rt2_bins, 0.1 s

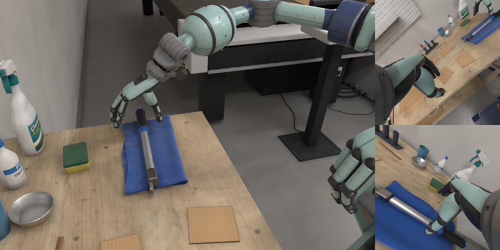R 675 -373 106, 5 -1 -100, 100 2 5, 96, tips 15 -12 123, 21 106 124, 4 107 125, -12 107 121. L 399 105 236, 0 0 -100, -98 17 0, 38, tips 15 -20 124, 21 -73 125, 4 -74 125, -13 -74 122. Camera 714 343 555, -20 -81 -55, -97 25 -1

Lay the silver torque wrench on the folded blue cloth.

0 139 140 133 128 122 127 0 128 128 128 128 128 128 128 128 128 128 128 128 128 128 128 128 128 128 153 128 128 128 128 128 128 128 128 128 128 128 128
